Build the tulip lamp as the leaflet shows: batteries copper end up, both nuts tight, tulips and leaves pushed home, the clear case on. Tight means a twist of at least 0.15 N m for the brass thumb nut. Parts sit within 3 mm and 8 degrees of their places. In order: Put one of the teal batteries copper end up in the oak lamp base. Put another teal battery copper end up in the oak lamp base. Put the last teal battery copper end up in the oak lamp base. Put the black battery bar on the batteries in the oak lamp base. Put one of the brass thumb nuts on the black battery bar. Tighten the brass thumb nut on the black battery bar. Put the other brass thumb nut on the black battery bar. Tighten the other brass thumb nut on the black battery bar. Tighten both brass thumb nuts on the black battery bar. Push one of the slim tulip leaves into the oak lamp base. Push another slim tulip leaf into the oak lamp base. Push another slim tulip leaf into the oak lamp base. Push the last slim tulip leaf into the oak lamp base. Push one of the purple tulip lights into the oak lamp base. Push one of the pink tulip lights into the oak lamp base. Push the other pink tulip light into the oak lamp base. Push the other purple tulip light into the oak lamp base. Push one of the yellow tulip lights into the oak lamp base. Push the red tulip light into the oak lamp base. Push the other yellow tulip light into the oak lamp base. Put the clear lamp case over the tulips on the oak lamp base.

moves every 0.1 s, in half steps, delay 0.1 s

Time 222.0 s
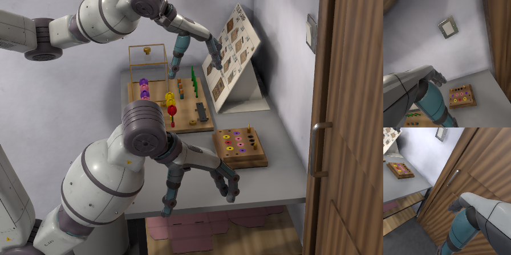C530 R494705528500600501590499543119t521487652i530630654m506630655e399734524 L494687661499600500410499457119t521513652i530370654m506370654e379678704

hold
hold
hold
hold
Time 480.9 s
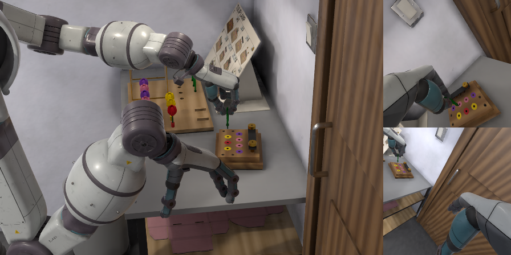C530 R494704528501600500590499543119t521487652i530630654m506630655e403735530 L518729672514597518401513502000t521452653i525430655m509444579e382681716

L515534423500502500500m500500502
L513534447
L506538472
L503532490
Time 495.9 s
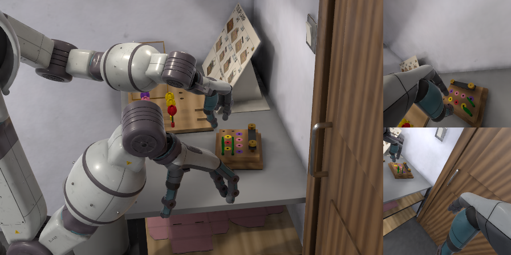C530 R494705528500600501590499543119t521487652i530630654m506630655e403735530 L510731675507599510432512428012t521466653i523418655m509448588e386692705

L481482617502512502500m500500503e444462563
L481488621502512502500m500499502e440460561
L481492623502512504500e443460557
L481494623504514504500m500499502e445460551
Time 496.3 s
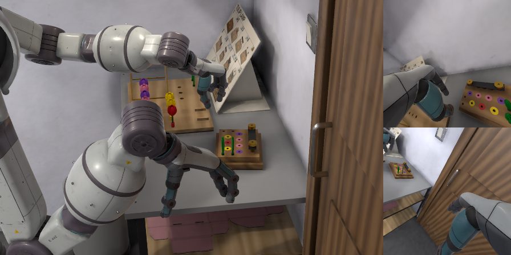C530 R494705528501600501590499543119t521487652i530630654m506630655e403735530 L506728700505599511425511434013t521466653i523418655m509447591e375684717

L481496623504514502500m499499502e446460547
L483496623504514502500e448460542
L481500623504514502500m500499501e452462538
L481504623504514502500e457464532
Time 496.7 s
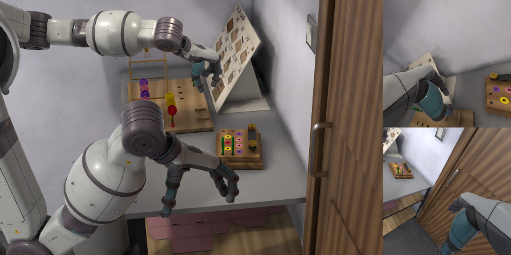C530 R494705528500600501590499543119t521487652i530630654m506630655e403735530 L502727726504599514419511443014t521466653i523418655m508446593e365676726

L481506623504514502500e461466529
L483506623504514500500e468468525
L481510621504514502500e474472522
L481510621504512502500e480474516
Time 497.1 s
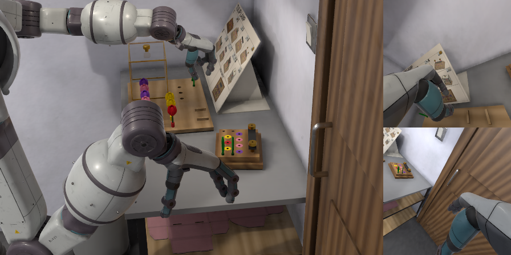C530 R493705528500600501590499543119t521487652i530630654m506630655e403736530 L498729751503599516413510452014t521466653i523418655m509446593e358669732

L481512623504512500500e487476513
L481518621504512500500e493480509
L481522619504512500500e503484506
L484526609504510500500
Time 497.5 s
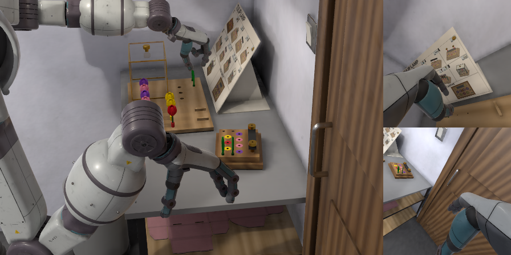C530 R493705528500600501590499543119t521487652i530630654m506630655e403736530 L494732777503598518409510460014t521466653i523418655m509446593e357665734

L485532597504508500500
L489540573504506500500
L491542553502504500500
L495538530502502500500
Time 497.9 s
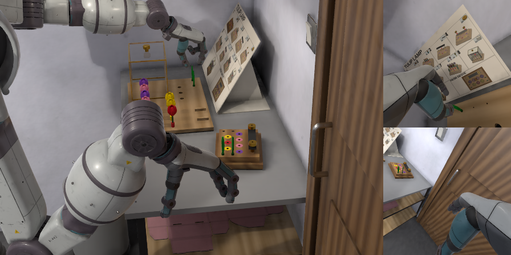C530 R494705528500600501590499543119t521487652i530630654m506630655e403735530 L491740793503598519407510465014t521466653i523418655m509446593e362665733

L499532510502502500500
L500522500
L500510500
hold
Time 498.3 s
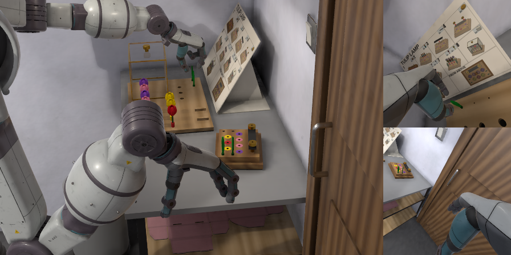C530 R494705528500600501590499543119t521487652i530630654m506630655e403735530 L491744795503598520406510466014t521466653i523418655m509446593e363667731

hold
L500502498
hold
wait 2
L500510500t500497500i500504500
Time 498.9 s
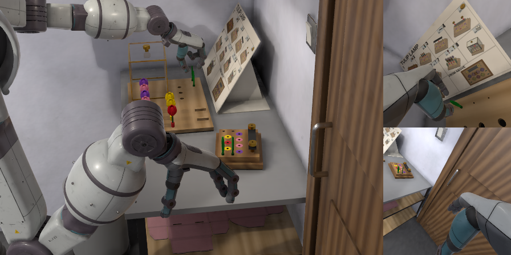C530 R494705528500600501590499543119t521487652i530630654m506630655e403735530 L491744795503598520407510466014t521466653i523418655m509446593e363667731

L502520500t500495500i500505500
L502528500i500505500
L502526500t500496500i501505500
L500520500t500496500i501505500
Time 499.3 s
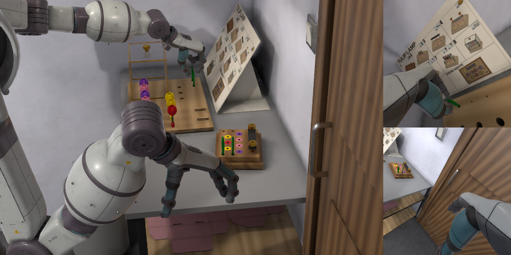C530 R494705528500600501590499543119t521487652i530630654m506630655e403735530 L491749795503598520406510466006t521461653i523423655m509446593e365669730

L500514500t500496500i501505500
Lt500496500i501505500
L500502500t500496500i500505500
Lt500496500i500505500
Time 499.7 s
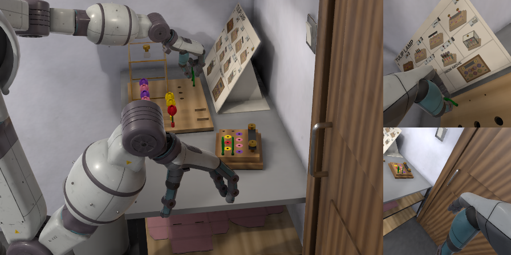C530 R494705528500600501590499543119t521487652i530630654m506630655e403735530 L491751795503598520407510466000t522457653i525429655m509446593e366670729

Lt499496500i500505500
Lt500496500i501505500
Lt500497499i501504498m500500499
Lt501494498i501508497m500500496
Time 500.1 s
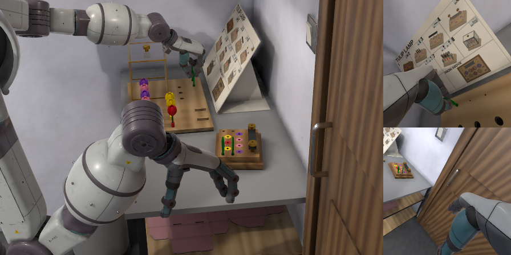C530 R494705528500600501590499543119t521487652i530630654m506630655e403735530 L491751795503598520407510466000t521455654i525432656m509446593e366670729

L500500500t502490496i502510495
L502488500m500500496
L502474500t502489497i502511497m500500496
L503458494m500500496
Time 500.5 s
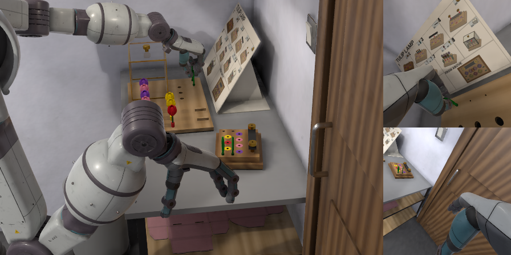C530 R494705528500600501590499543119t521487652i530630654m506630655e403735530 L491749795503598520406510466000t521454653i525433655m509446588e365669730

L504450482i501512496m500500496e482478516
L512448459498502498500t502489497m500500496e478478516
L520452436498504498500t502488496m500500496
L526458412500504500500m500500496
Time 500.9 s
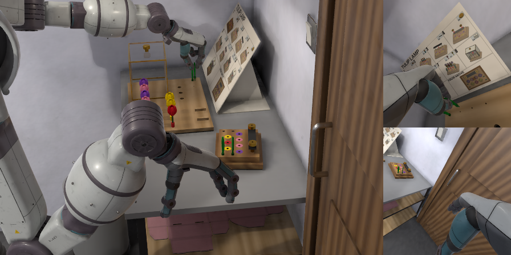C530 R494705528500600501590499543119t521487652i530630654m506630655e403735530 L494738787505598520406511467000t521454653i525433655m509446583e361665733

L532464394500506500500m500500497
L535470385500506500500
L537472383498506500500m500499498
L537478381498506500500e515508493
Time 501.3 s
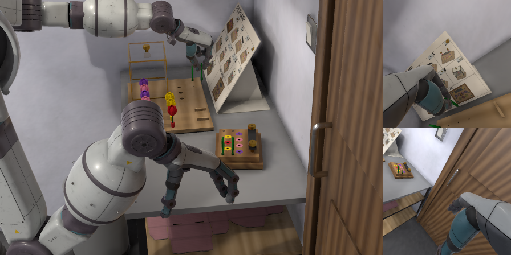C530 R494705528500600501590499543119t521487652i530630654m506630655e403736530 L501731764506598520405512471000t521454653i525433655m509445580e360667732

L535484381498506500500e519510492
L535488381500506500500e525514486
L537488381500508500500
L537492381500508500500
